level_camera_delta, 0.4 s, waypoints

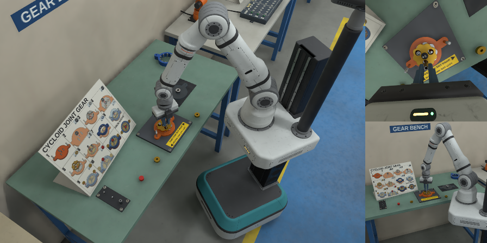R -81 1118 890, 0 100 0, 87 0 50, 11. Base. Camera 1199, 0 78 63, 100 0 0

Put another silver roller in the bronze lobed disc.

R499507501500500500489 B500500500
